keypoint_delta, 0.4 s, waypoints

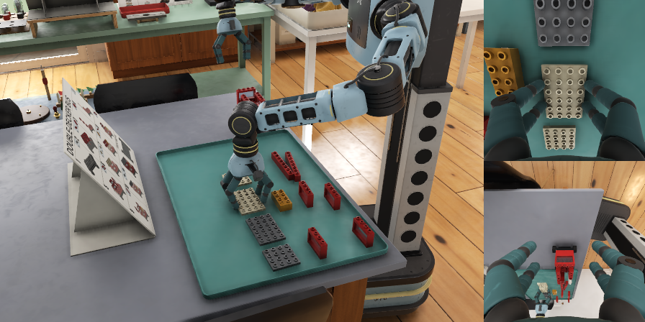R -47 592 1660, 11 94 -33, 95 -1 31, 80, tips 19 -48 131, 19 48 131, -19 48 131, -19 -48 131. L -9 729 1012, 0 100 0, -94 0 -33, 56, tips 19 36 131, 19 -36 131, -19 -36 131, -19 36 131. Base. Camera 1510, -2 52 85, 100 3 0

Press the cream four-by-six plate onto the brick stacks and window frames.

R500500500496500498504500501t500500500i500500500m500500500r500500500 L500496500507501502495501498t500498500i500504500m500504500r500495500 B500500500
